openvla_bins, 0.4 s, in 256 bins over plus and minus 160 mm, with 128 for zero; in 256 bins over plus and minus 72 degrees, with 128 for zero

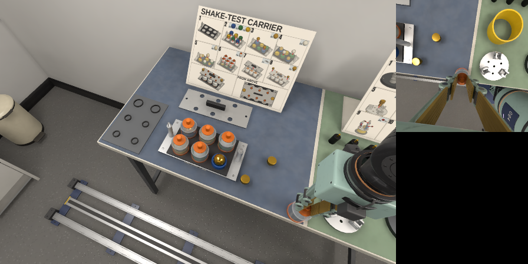R 306 205 574, 0 52 85, 92 33 -20, 29. Base. Camera 680, 0 -52 -86

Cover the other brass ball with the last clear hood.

128 127 126 128 128 128 13 128 128 128
